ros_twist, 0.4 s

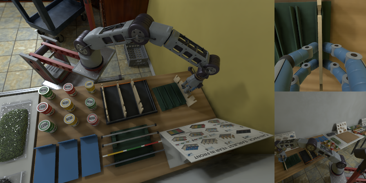R 1045 -16 879, -1 0 -100, 77 64 -1, 3, tips 19 -9 147, 18 10 147, -18 10 147, -18 -10 147. Base. Camera 791 -529 1561, -6 47 -88, 93 34 12

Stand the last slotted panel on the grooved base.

twist: {linear: {x: 0.000, y: 0.000, z: 0.061}, angular: {x: 0.00, y: 0.00, z: 0.00}}
gripper: {position: 0.000}
thumb: {thumb_x: 0.000, thumb_y: 0.054, thumb_z: -0.038}
index: {index_x: 0.000, index_y: -0.083, index_z: -0.059}
middle: {middle_x: 0.000, middle_y: -0.077, middle_z: -0.058}
ring: {ring_x: 0.000, ring_y: 0.083, ring_z: -0.060}
cmd_vel: {linear: {x: 0.000, y: 0.000}, angular: {z: 0.000}}
